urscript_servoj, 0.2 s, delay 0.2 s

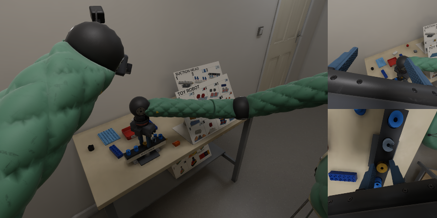R joints 53 2 -64 82 -132 104 133, 750 206 90, 0 0 -100, -92 -38 0, 32. L joints 33 79 -16 139 -126 51 20, 658 345 531, 88 -33 -35, -45 -82 -36, 110. Torso joints 794. Base. Camera 183 506 660, 68 -52 -52, -63 -77 -6
servoj([0.9167, 0.0436, -1.1092, 1.4347, -2.3075, 1.8079, 2.3160]) # right
rq_move(180) # right
servoj([0.5690, 1.3732, -0.2737, 2.4263, -2.2016, 0.8960, 0.3544]) # left
rq_move(0) # left
set_torso([0.794])
set_base([0.000, 0.000, 0.0000])

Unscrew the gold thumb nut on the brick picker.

servoj([0.9176, 0.0431, -1.1098, 1.4336, -2.3065, 1.8088, 2.3163]) # right
rq_move(254) # right
set_base([0.000, 0.000, -0.0001])
